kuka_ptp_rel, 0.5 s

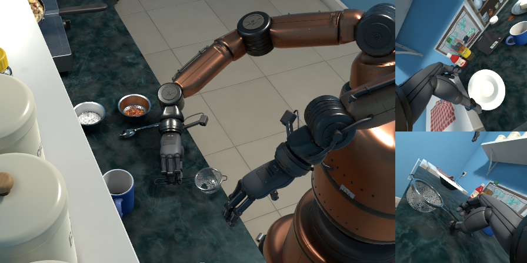R joints 52 92 62 63 -19 47 -84, 582 -146 845, 5 57 -82, 51 69 51, 25, tips 13 21 105, 18 58 105, 3 58 105, -10 59 102. L joints -13 27 -8 92 -35 29 26, 588 164 1138, 0 0 -100, -100 0 0, 81, tips 13 10 103, 18 -89 104, 3 -89 105, -11 -90 102. Torso joints 169. Camera 963 610 1924, -33 -60 -73, -91 42 7

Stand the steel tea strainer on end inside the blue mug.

R: PTP_REL {A1 -0.10, A2 0.33, A3 -0.05, A4 -0.66, A5 0.08, A6 0.35, A7 -0.40}
R: GRIP(24.8)
